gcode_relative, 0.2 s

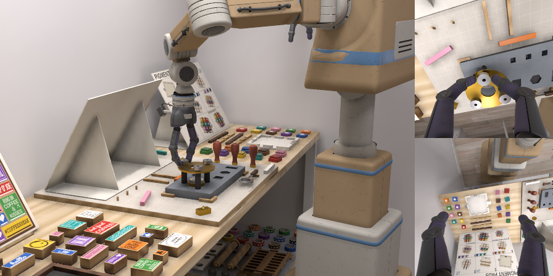R 287 -195 401, 0 0 -100, 0 100 0, 126, tips 0 -74 146, 0 74 147. L 325 427 105, 0 0 -100, 0 -100 0, 27, tips 0 22 146, 0 -21 146. Base. Camera -598 1701 540, 54 -81 -23, -83 -56 1

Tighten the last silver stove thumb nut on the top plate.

T2 G91 G1 X-0.2 Y-0.9 Z0.5 A0.0 B0.1 C25.3 S28.3
